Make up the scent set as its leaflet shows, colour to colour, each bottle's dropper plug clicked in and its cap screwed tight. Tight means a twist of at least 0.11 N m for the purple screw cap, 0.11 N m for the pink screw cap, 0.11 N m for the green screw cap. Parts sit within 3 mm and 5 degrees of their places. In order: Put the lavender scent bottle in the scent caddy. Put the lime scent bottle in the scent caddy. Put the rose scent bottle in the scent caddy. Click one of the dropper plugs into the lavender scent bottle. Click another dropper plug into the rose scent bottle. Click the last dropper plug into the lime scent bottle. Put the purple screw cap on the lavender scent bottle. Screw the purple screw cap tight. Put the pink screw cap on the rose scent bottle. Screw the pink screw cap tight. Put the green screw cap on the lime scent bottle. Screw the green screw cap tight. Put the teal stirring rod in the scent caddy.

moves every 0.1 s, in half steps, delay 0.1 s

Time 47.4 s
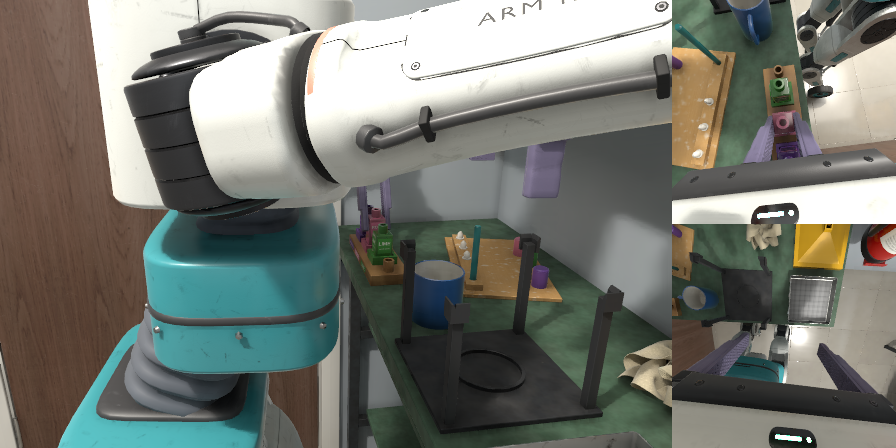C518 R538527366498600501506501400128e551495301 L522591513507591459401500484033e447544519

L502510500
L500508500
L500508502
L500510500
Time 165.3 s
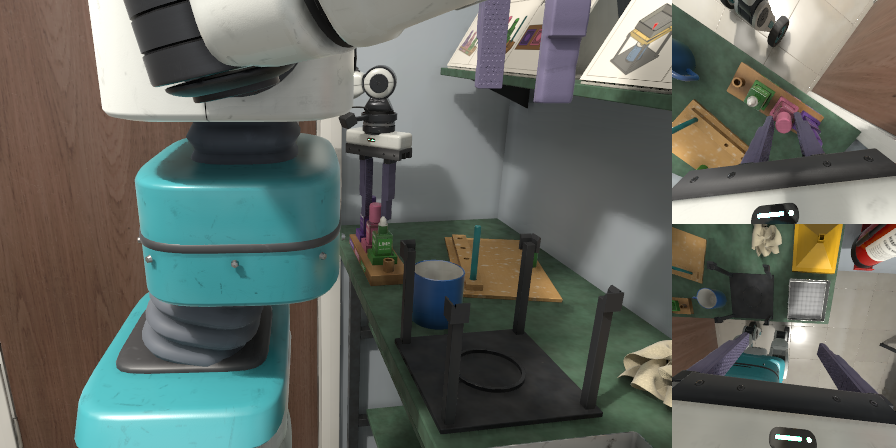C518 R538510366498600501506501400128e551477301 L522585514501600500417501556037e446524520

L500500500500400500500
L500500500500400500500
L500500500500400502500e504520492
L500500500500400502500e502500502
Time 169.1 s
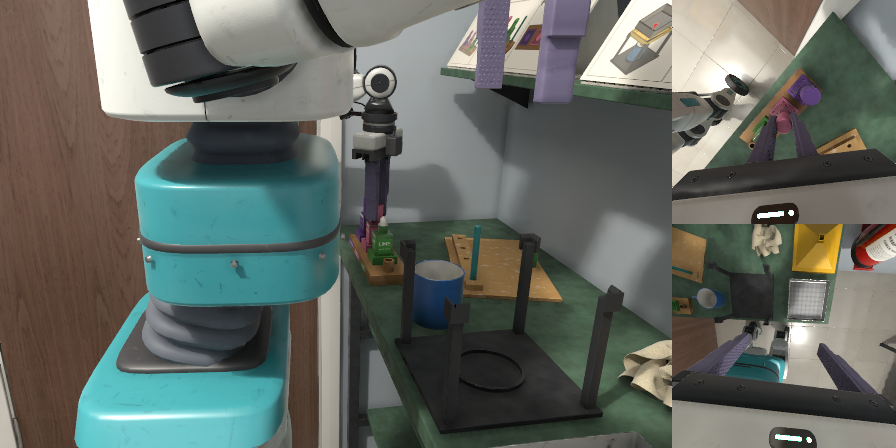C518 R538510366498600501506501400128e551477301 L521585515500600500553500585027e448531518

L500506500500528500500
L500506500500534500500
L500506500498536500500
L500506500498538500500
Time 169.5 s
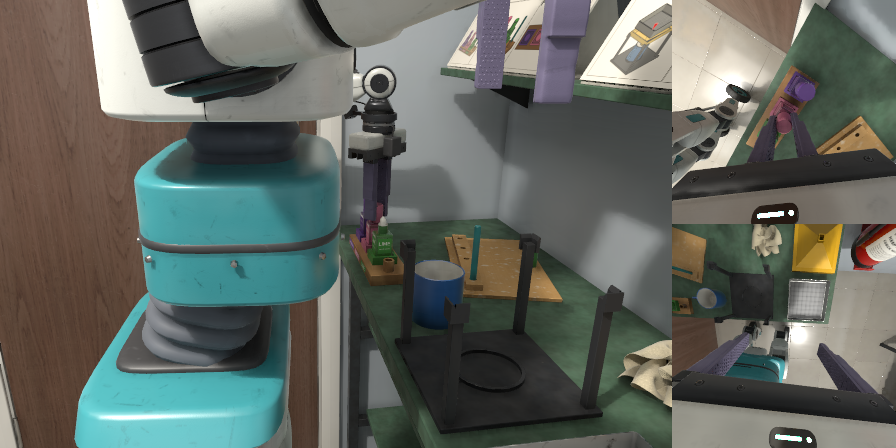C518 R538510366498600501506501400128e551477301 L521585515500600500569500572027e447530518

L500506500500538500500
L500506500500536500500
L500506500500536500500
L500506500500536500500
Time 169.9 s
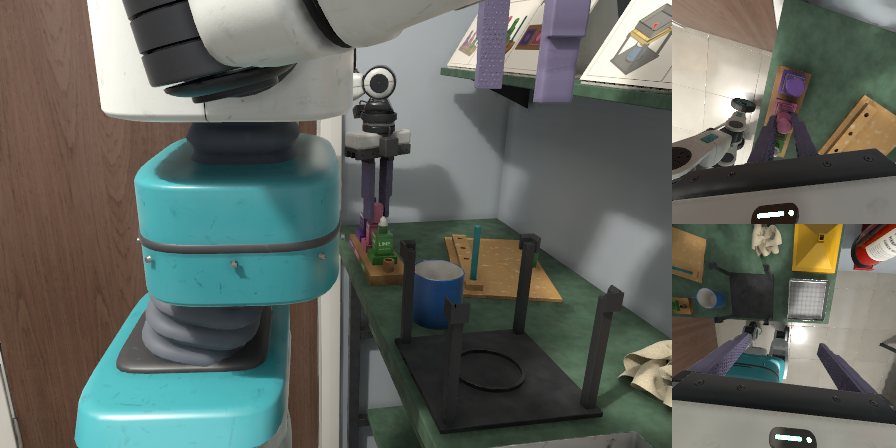C518 R538510366498600501506501400128e551477301 L521585515500600500586500551027e447528519

L500506500498538500500
L500504500498538500500
L500506500500536500500
L500506500500536500500
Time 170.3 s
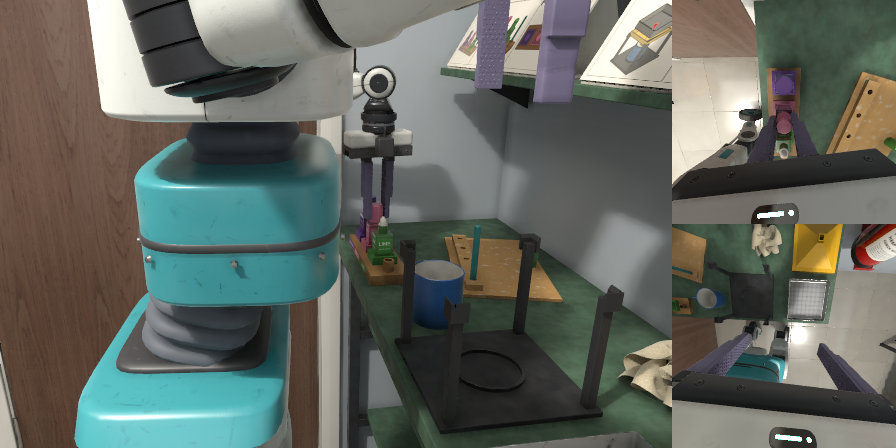C518 R538510366498600501506501400128e551477301 L521585515500600500597500526027e447526519

L500504500500536500500
L500506500500536500500
L500506500500538500500
L500506500500538502500
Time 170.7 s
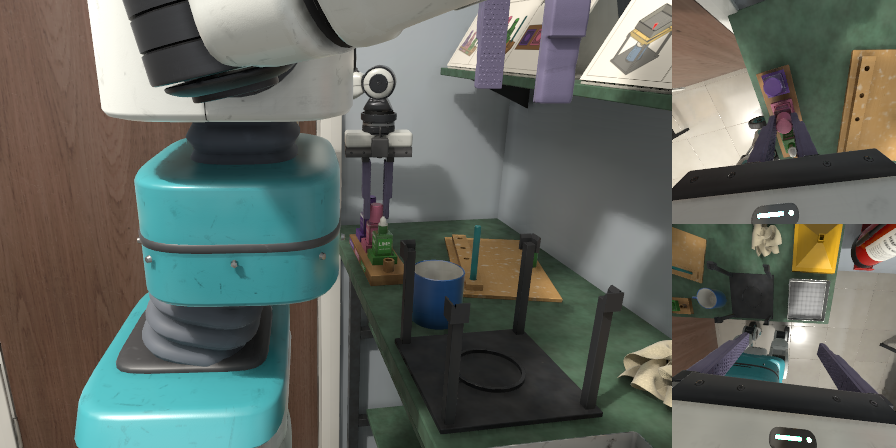C518 R538510366498600501506501400128e551477301 L521585515500600500600500499027e447525520

L500506500500536502500
L500506500500536500500
L500506500500538500500
L500506500500538500500
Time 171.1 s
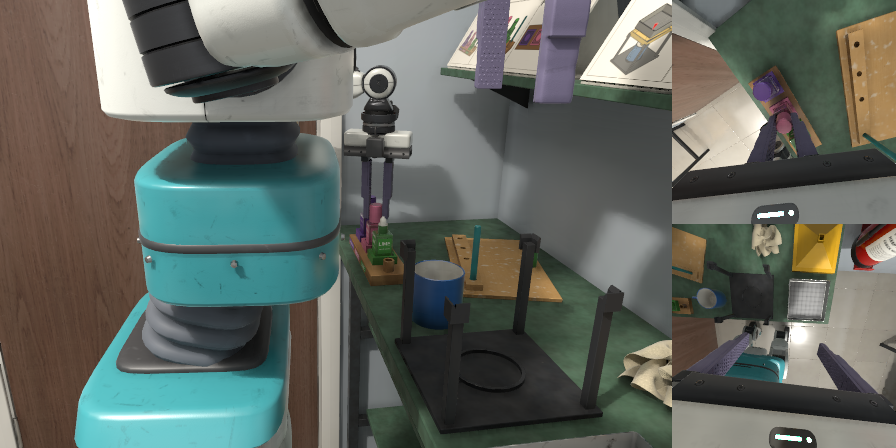C518 R538510366498600501506501400128e551477301 L521585515500600500596500472027e447523521

L500506500500536500500
L500504500500536500500
L500506500500536500500
L500506500500538500500
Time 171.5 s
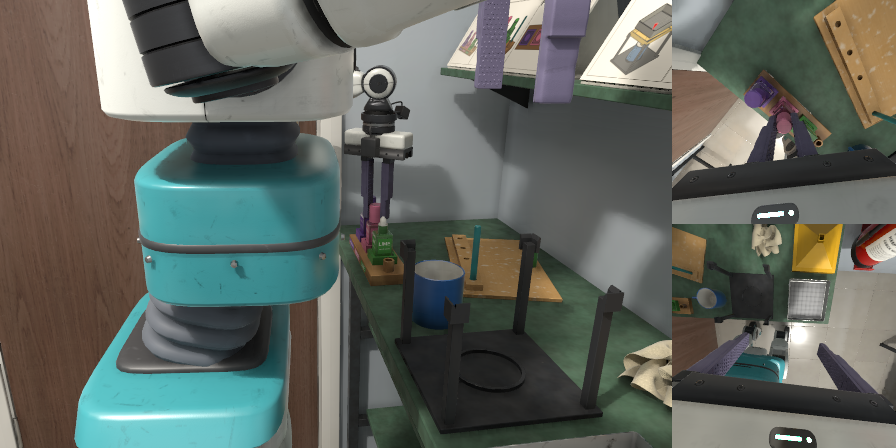C518 R538510366498600501506501400128e551477301 L521585515500600500585500447027e447522521

L500506500500538500500
L500504500500536500500
L500506500500536500500
L500506500500538500500
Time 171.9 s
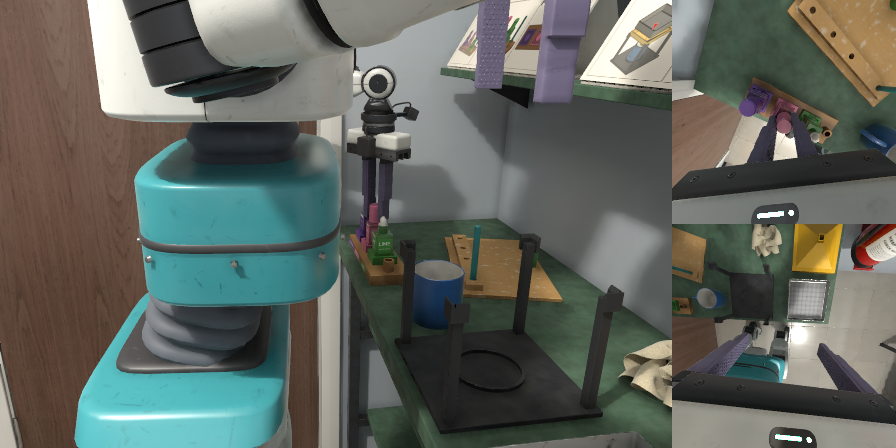C518 R538510366498600501506501400128e551477301 L521585515500600500567500426027e446521522

L500506502500538502500
L500506502500536502500
L500506500500536500500
L498506500500536500500
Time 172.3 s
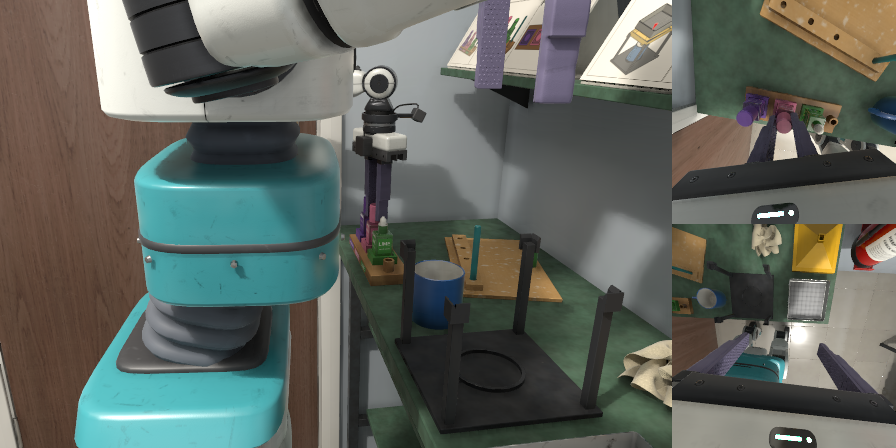C518 R538510366498600501506501400128e551477301 L522585515499600500544500410027e447519522

L500506502500536500500
L500504502500538500500
L500506502500538500500
L500506500500536500500
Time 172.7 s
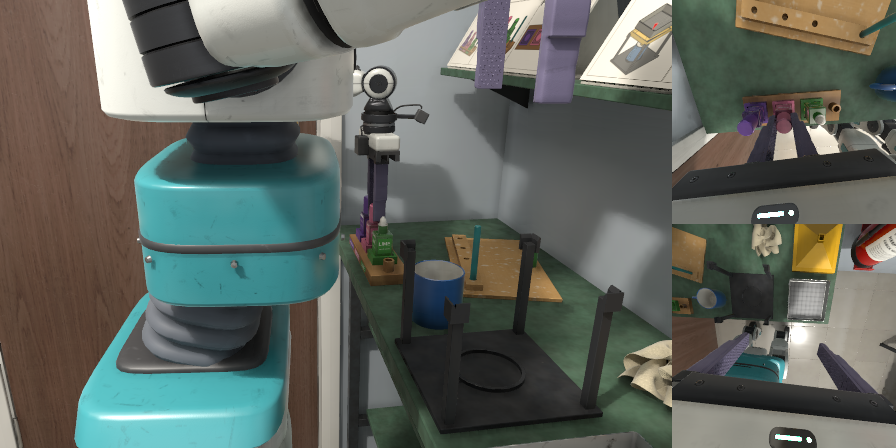C518 R538510366498600501506501400128e551477301 L522585515500600500518500402027e447519523

L500506500502536500500
L500506502500538500500
L500506502500538500500
L500506502500536500500
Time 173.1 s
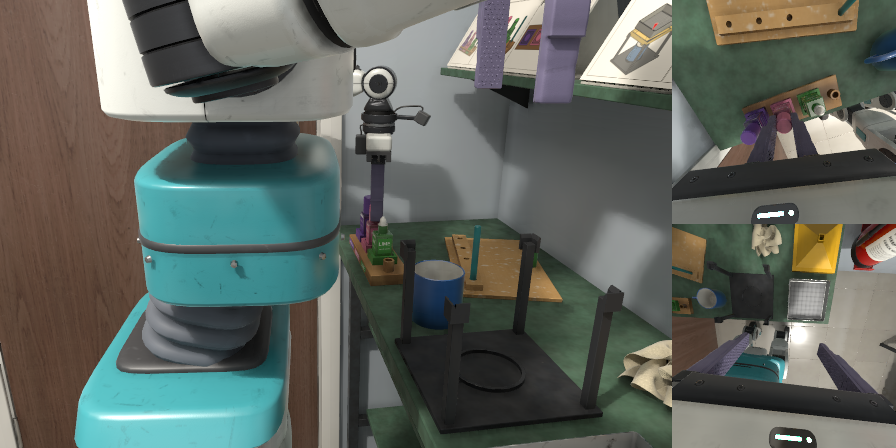C518 R538510366498600501506501400128e551477301 L522585515500600500491500400027e447518523

L500504502500536500500
L500506502500536500500
L500506500502536500500
L500506502502538500500
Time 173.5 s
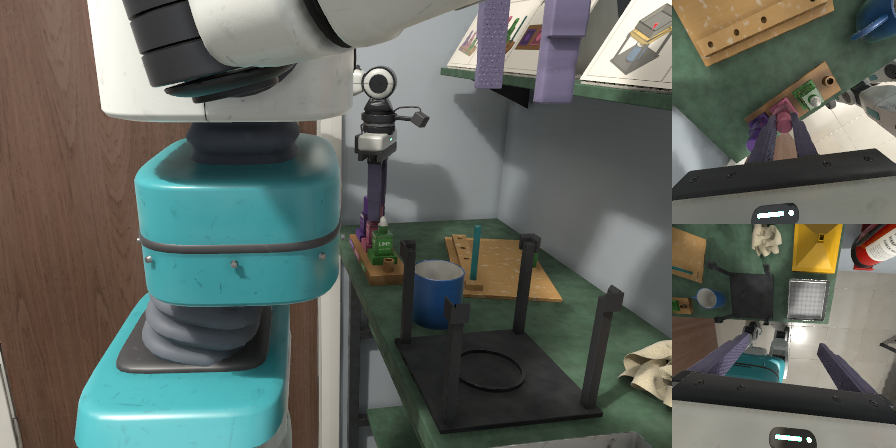C518 R538510366498600501506501400128e551477301 L522585515500600500465500406027e447517523

L500506502500538500500
L500504502500536500500
L500506502500536500500
L500506502500536500500
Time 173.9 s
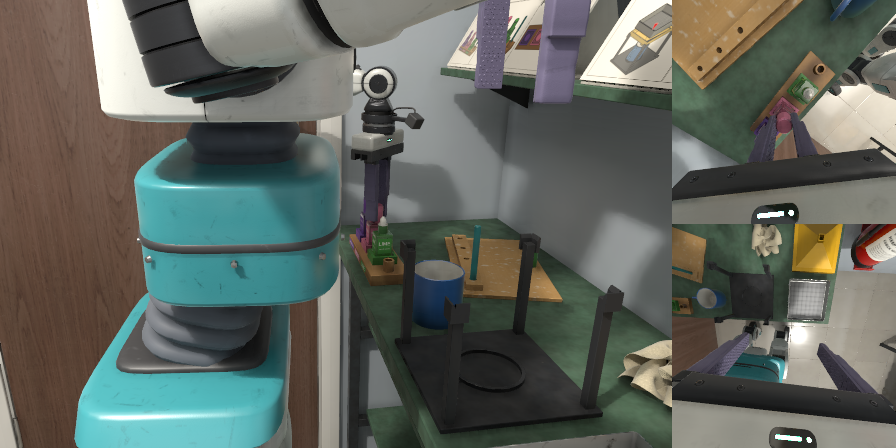C518 R538510366498600501506501400128e551477301 L522585515500600500441500419027e447516524

L500506502500536500500
L500506502502538500500
L500504502502538500500
L500506502500536500500
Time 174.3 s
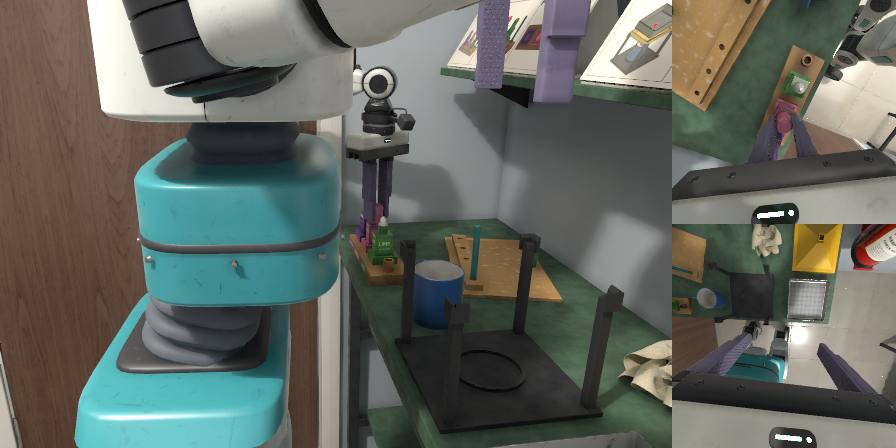C518 R538510366498600501506501400128e551477301 L522585515500600500421500439027e447515524

L500506502500536500500
L500506502500532500500
L500506502500524500500
L500500500500498500500
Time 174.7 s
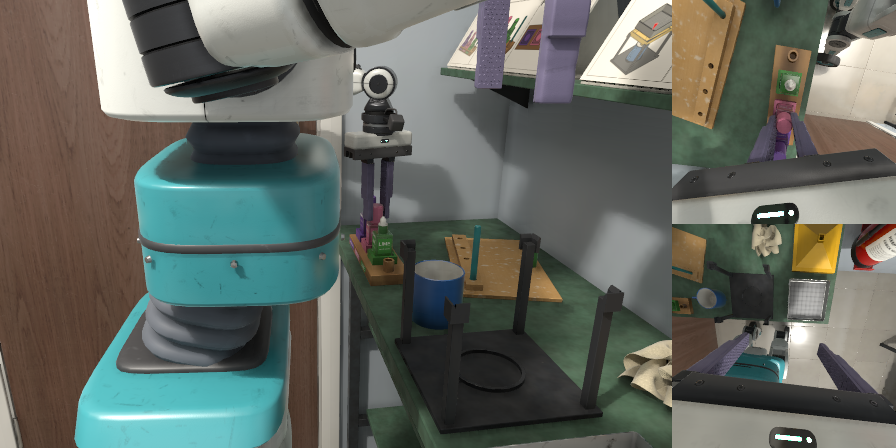C518 R538510366498600501506501400128e551477301 L522585515500600500410500457027e447514524

hold
hold
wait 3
L500502502500502500500
L500506500500504500500
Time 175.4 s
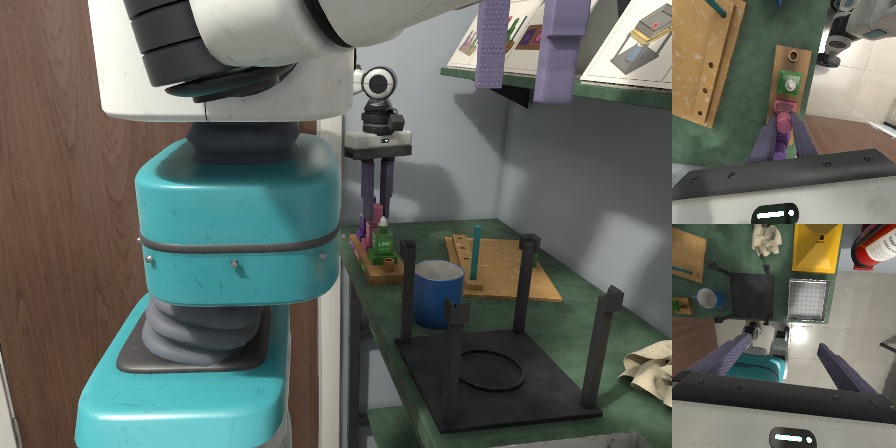C518 R538510367498600501506501400128e551477301 L522585515500600500410500456027e447515524

L500508500500504500500
L500508500500504500500
L500506500500506500500
L500506500500506500500
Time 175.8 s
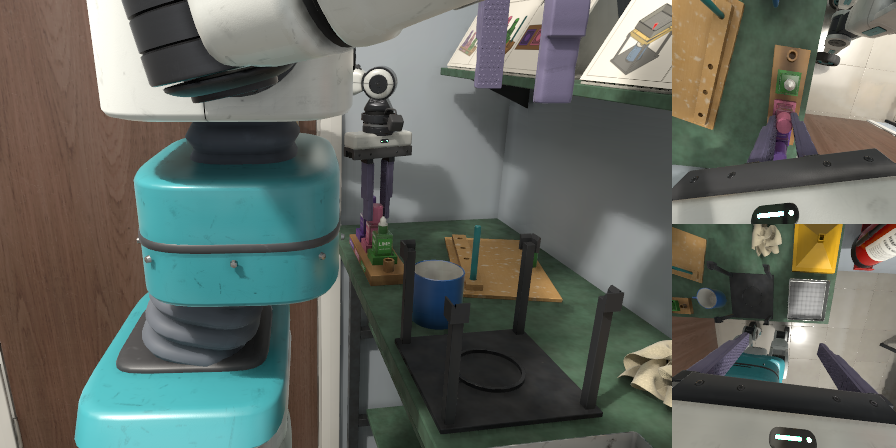C518 R538510366498600501506501400128e551477301 L522585515500600500409500458027e447514524

hold
hold
L500504500500498500500
L500504500500494500500e498512496
hold
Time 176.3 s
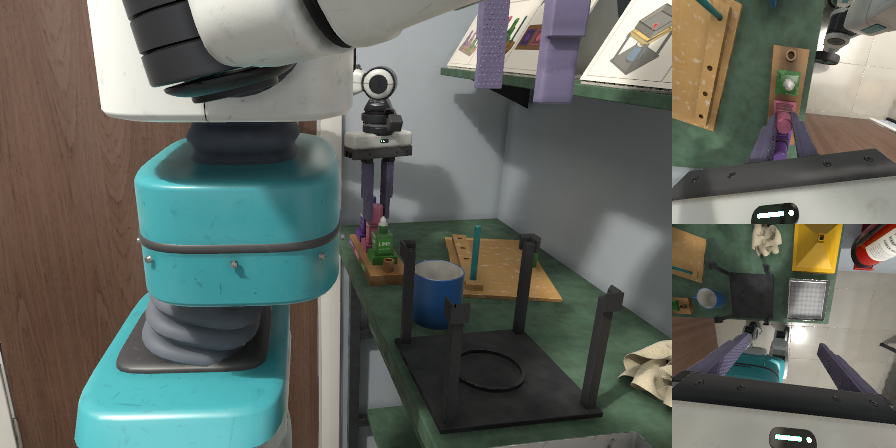C518 R538510366498600501506501400128e551477301 L522585515500600500409500460026e447514524

L500504502500496500519
hold
hold
L500504500500500500500
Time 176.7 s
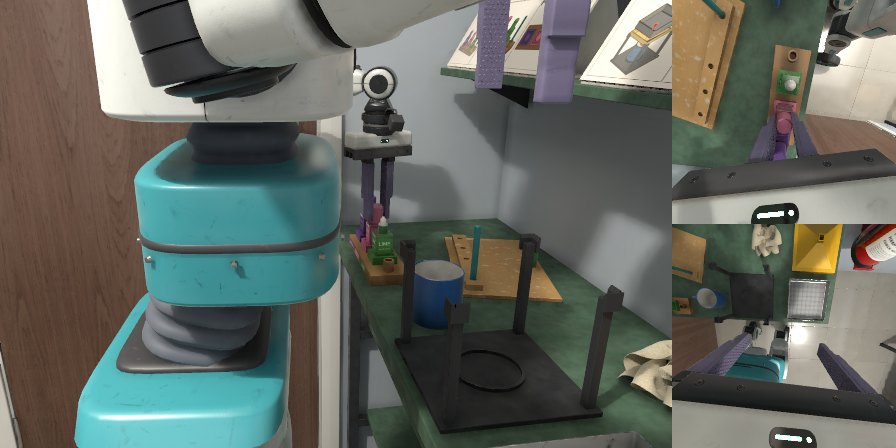C518 R538510366498600501506501400128e551477301 L522585515500600500410500457026e447516524

hold
hold
hold
hold
hold
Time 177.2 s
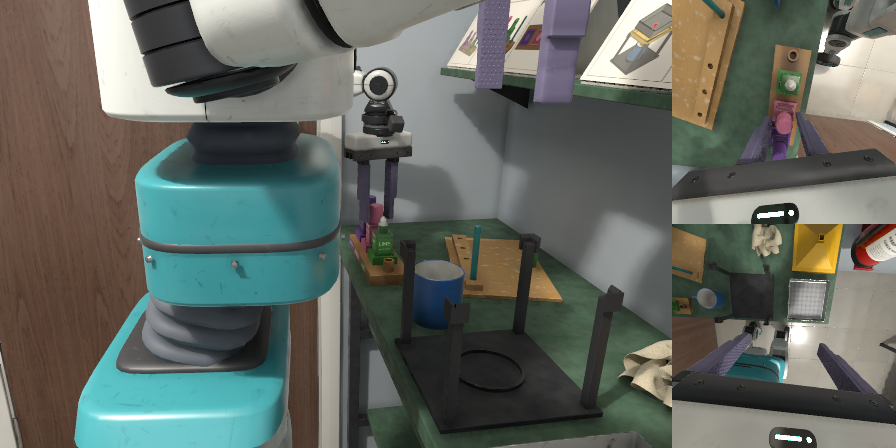C518 R538510366498600501506501400128e551477301 L522586515500600500410500457045e447516524

hold
Le498516494
L500500502e498534488
Le499552480
L500500500e501560476
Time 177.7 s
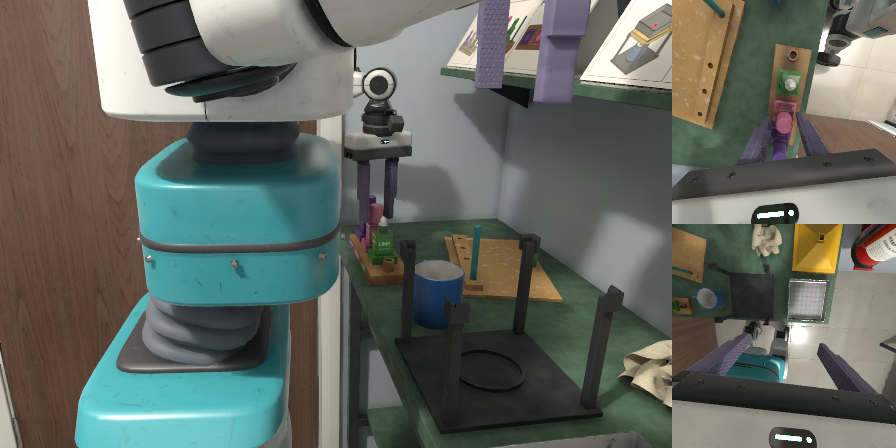C518 R538510367498600501506501400128e551477301 L522585515500600500410500457045e447519522

Le505564472
Le507562470
Le511560468
Le515560466
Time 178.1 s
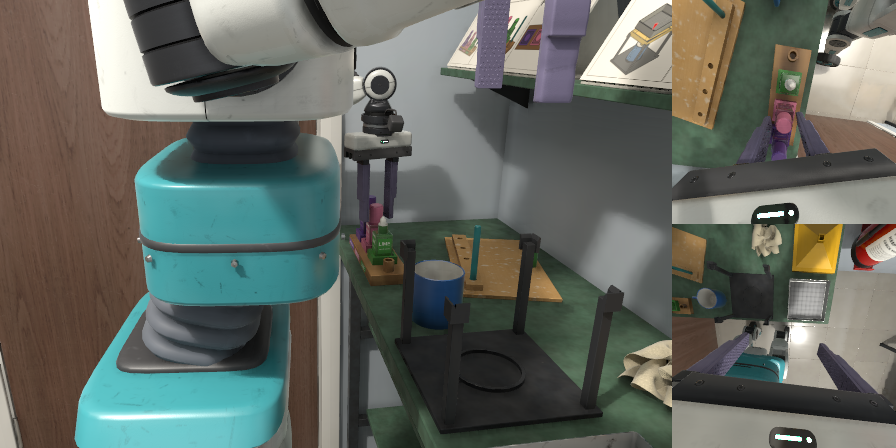C518 R538510367498600501506501400128e551477301 L522585515500600500410500457045e448533516

Le519558465
L500500500
hold
hold
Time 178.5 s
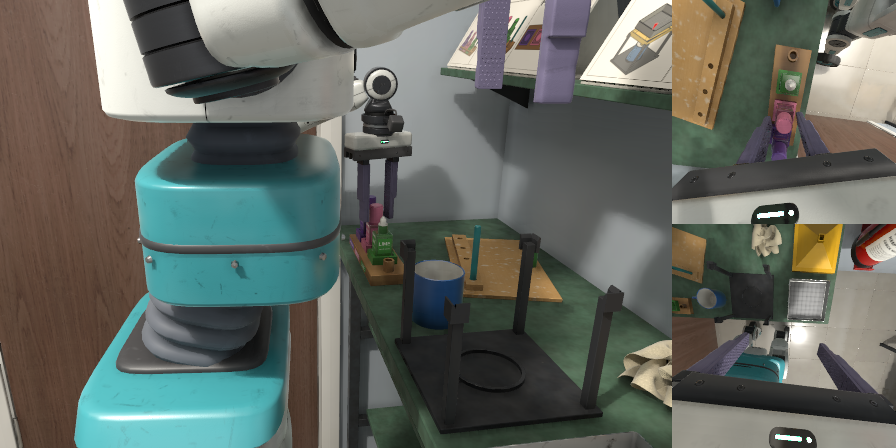C518 R538510366498600501506501400128e551478301 L522585515500600500410500457045e451544510

hold
L500494500
L500486500e500488508
L500474500e499474520
L500464500e499464528
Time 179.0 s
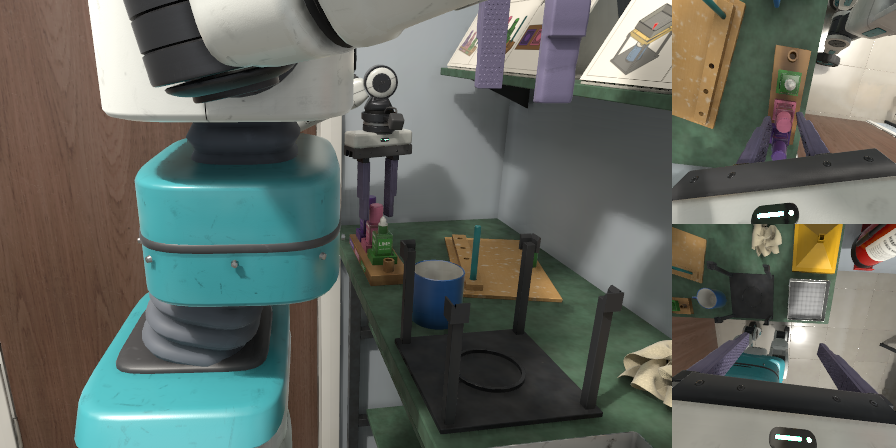C518 R538510367498600501506501400128e551477301 L522584515500600500410500457045e451543511

L504460500500494500500e505462530
L508464502500488500500e509462528
L516476504498482500500e513462528
L520486503498476500500e515460528
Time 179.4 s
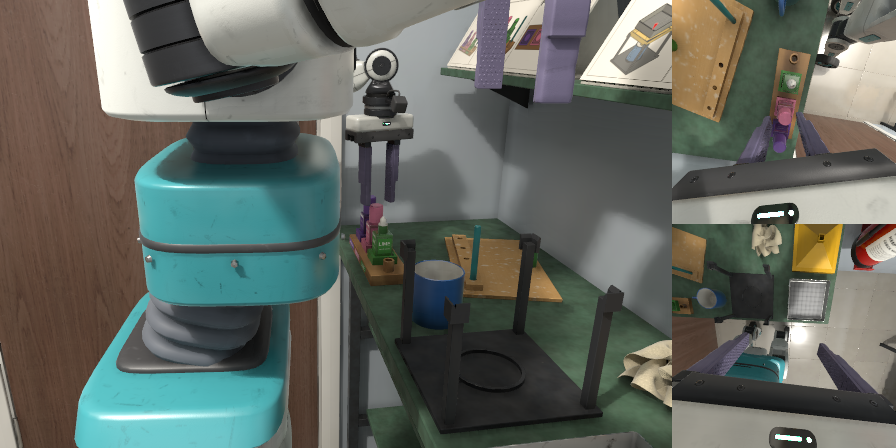C518 R538510366498600501506501400128e551477301 L523576515500600501412500453045e452535517

L522494503500472500500e515464524
L524498501500470500500e515464522
L524502501500470500500e518472518
L524502503500468500500
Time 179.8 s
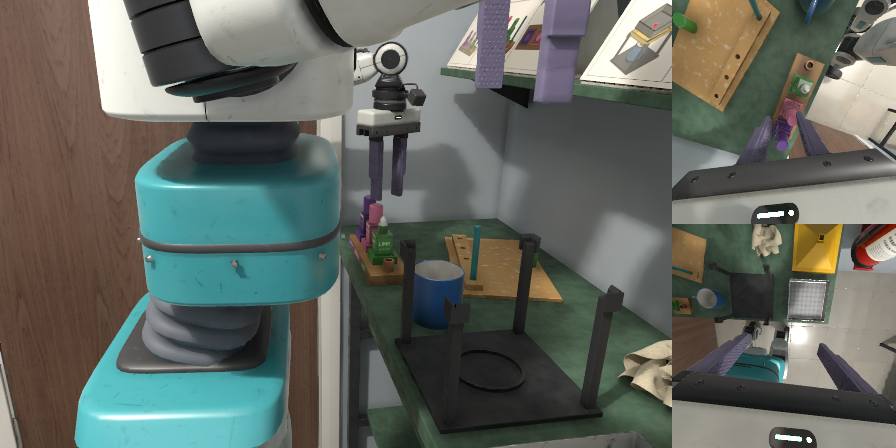C518 R538510366498600501506501400128e551477301 L528574516500600500423500436045e455526523

L526500503500468500500
L526500503500470500500
L526502503500470498500
L526504503500470498500
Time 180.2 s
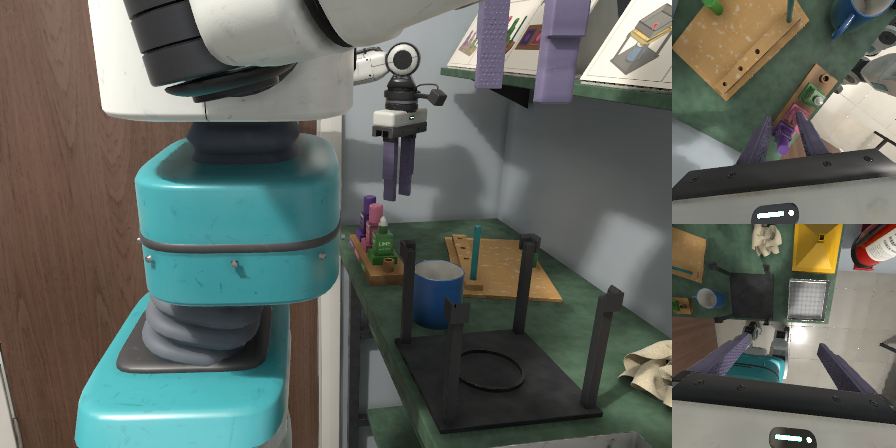C518 R538510367498600501506501400128e551477301 L533574517499600500440500420045e460523525

L526508501500472500500
L526514499500476500500
L530524497500482498500
L532532493500488498500
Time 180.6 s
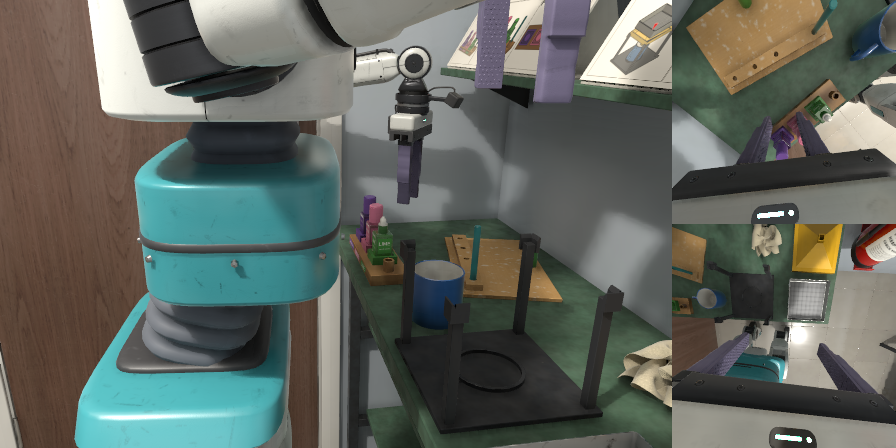C518 R538510366498600501506501400128e551477301 L539576517499600500459500409045e465519528

L534544491500494500500
L534552489
L534556487500500498500
L532556485
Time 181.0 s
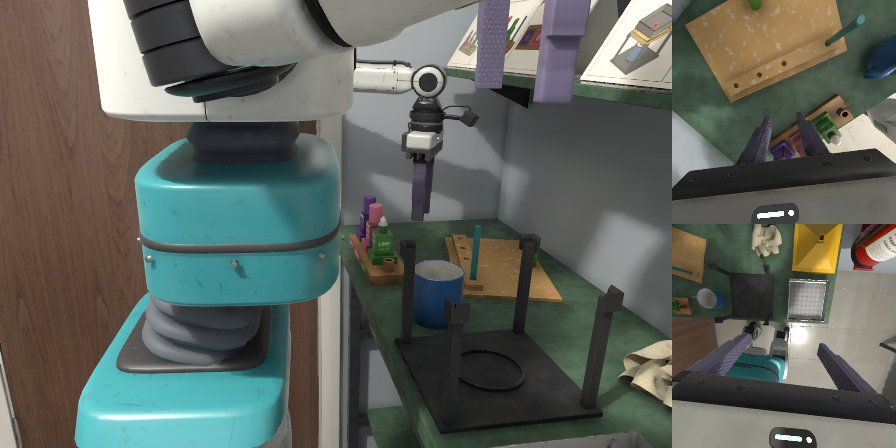C518 R538510366498600501506501400128e551477301 L545584516498600500464500407045e472513530

L528548485
L522538487
L516524492
L510514494
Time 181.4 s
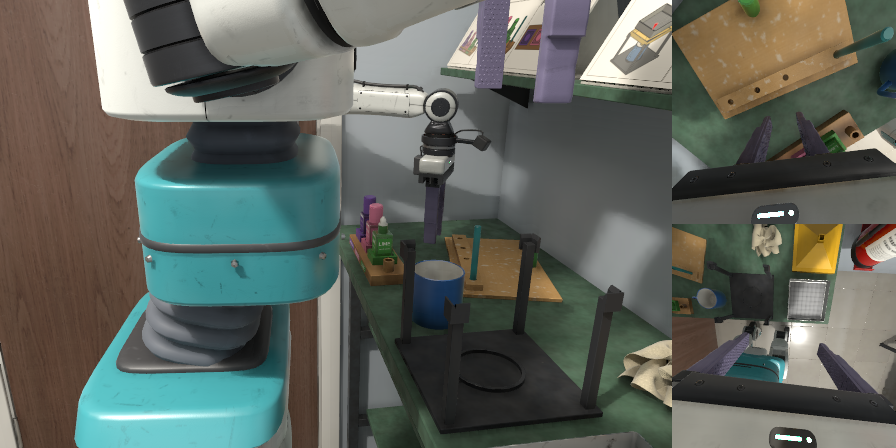C518 R538510367498600501506501400128e551477301 L551596513499600500464500407045e478524527

hold
hold
hold
L506502500
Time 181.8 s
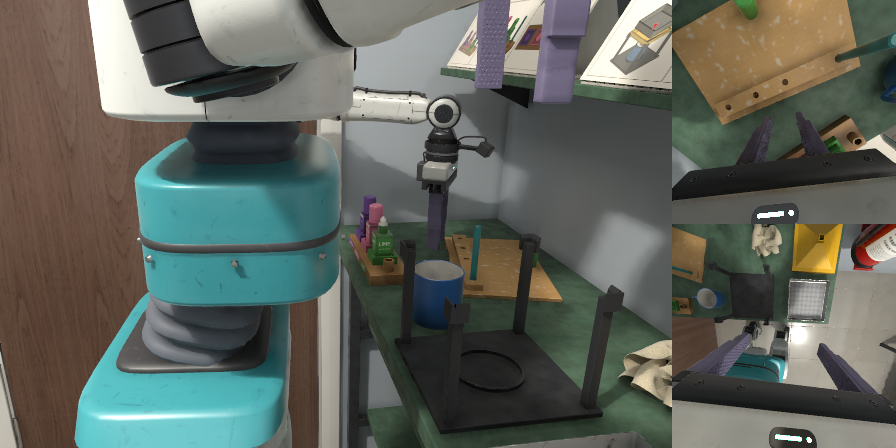C518 R538510367498600501506501400128e551477301 L553598512500600500464500407045e479526526

L514504498
L524506495
L534506493
L548508491
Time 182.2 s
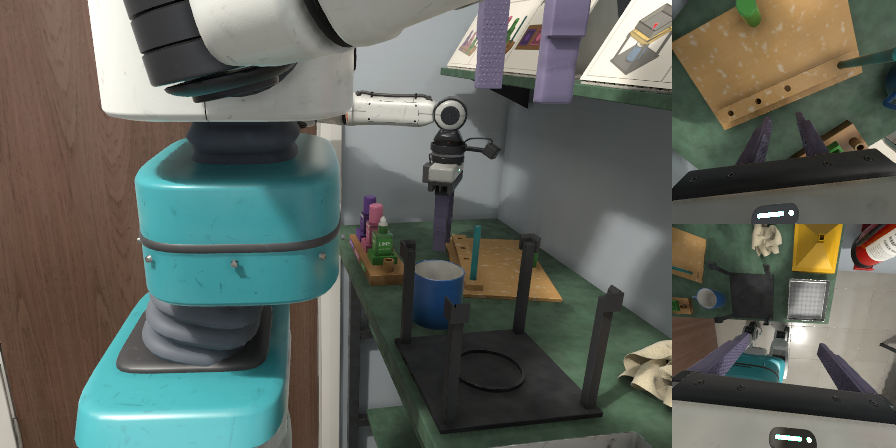C518 R538510367498600501506501400128e551477301 L557599511500600500464500407045e481529524

L560510490
L564506488
L564504488
L566502488
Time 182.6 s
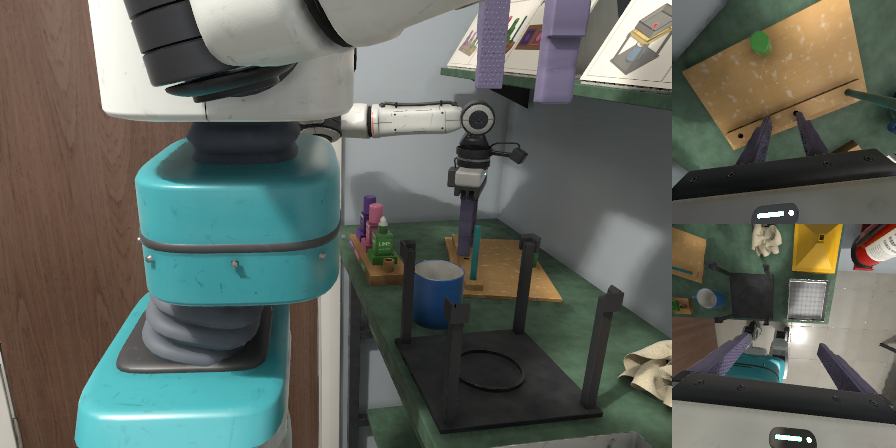C518 R538510367498600501506501400128e551477301 L569600509499600500464500407045e493536519

L566502486
L564502486
L564502488
L564504486
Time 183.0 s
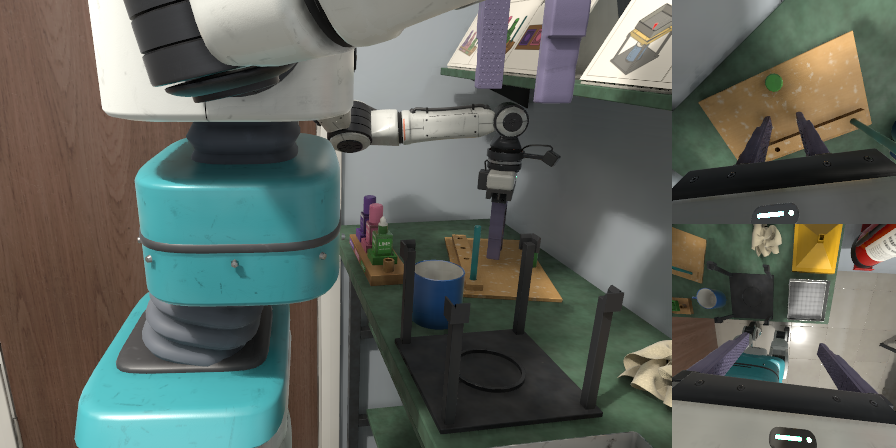C518 R538510366498600501506501400128e551477301 L584601506499600500464499407045e507538511

L560504484
L550506485
L538506487
L524506489
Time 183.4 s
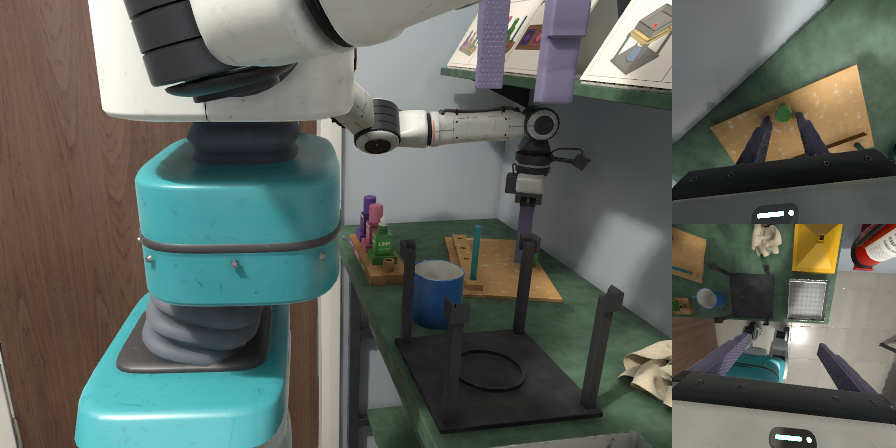C518 R538510366498600501506501400128e551477301 L595602503499600500464500407045e519537503

L516504494
L508502498
hold
L500500500
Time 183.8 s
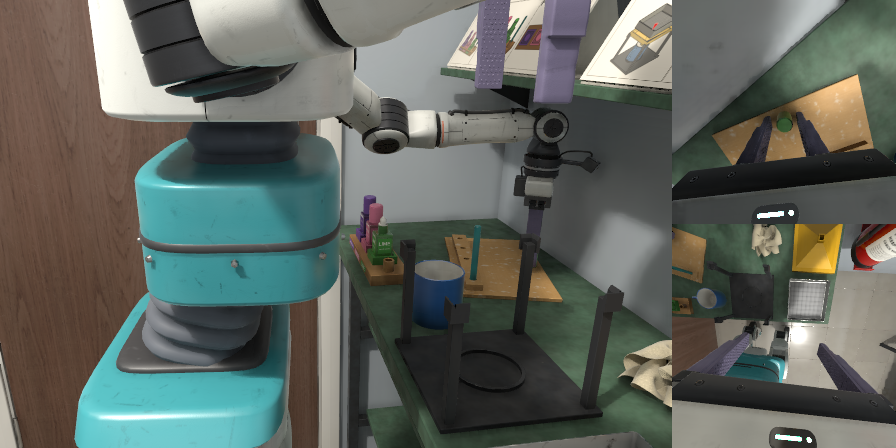C518 R538510367498600501506501400128e551477301 L598603502500600500464500407045e523536500

hold
L500500500500500500490
hold
L500500498500500500473
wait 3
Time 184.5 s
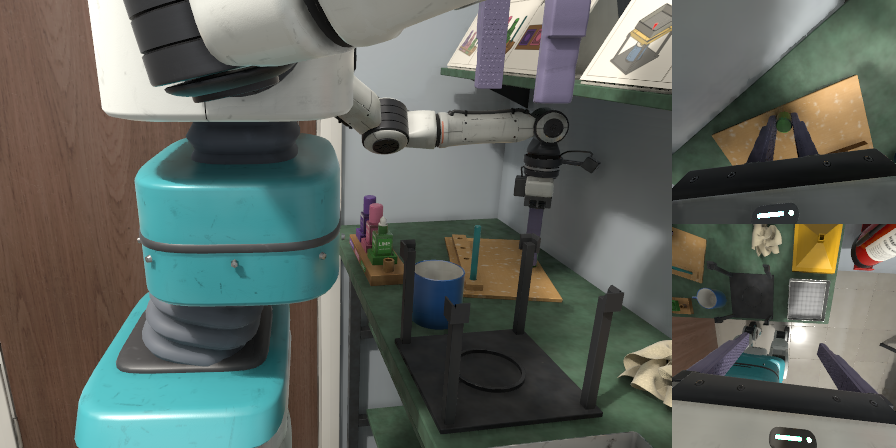C518 R538510366498600501506501400128e551477301 L599603502500600500464500407027e523536500

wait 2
L500496500
L498490498
L494480498
L486478500
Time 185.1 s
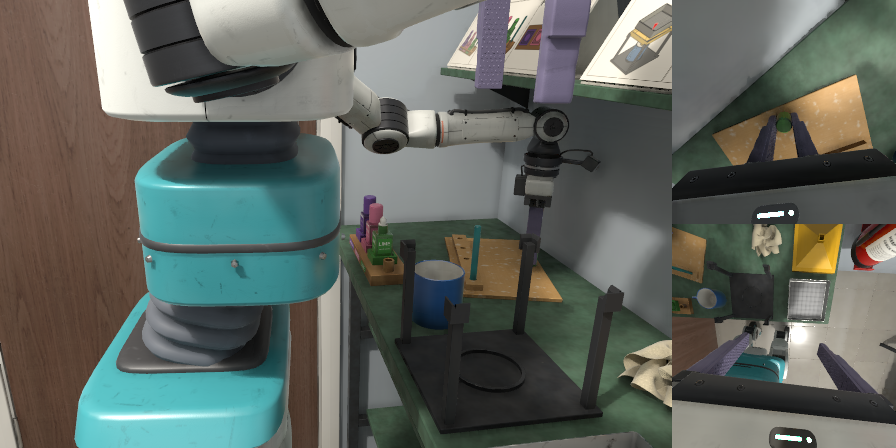C518 R538510367498600501506501400128e551477301 L598602502500600500464500407027e523536501

L468482501
L452490501
L442498499
L440500500
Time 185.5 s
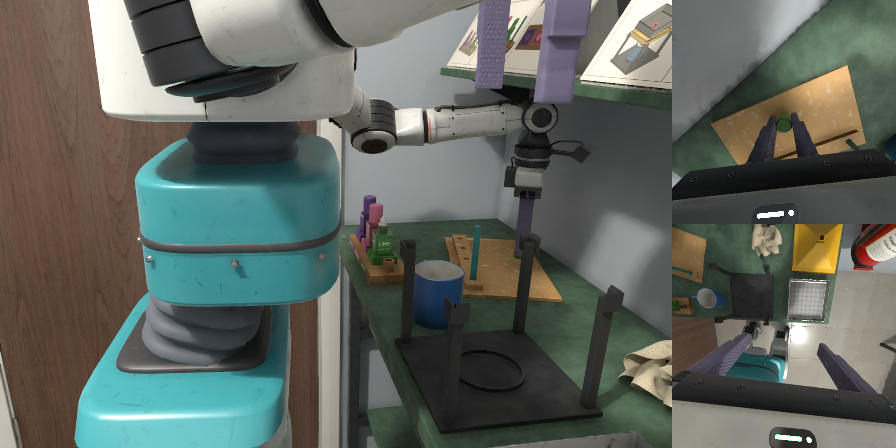C518 R538510366498600501506501400128e551477301 L592598502500600501464501407027e516538506

L440502500
L440500500
L440500500
L440500500
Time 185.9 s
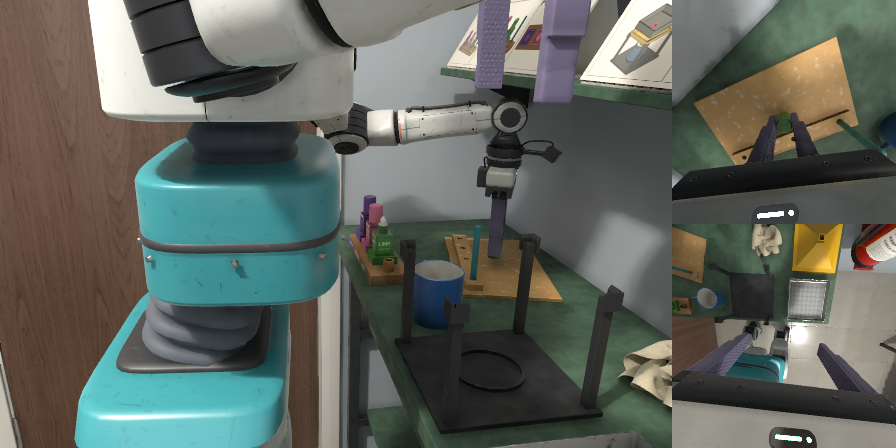C518 R538510367498600501506501400128e551477301 L579598502500600501464501407027e504539512

L440500500
L440500502
L442498501
L442492499500496502500
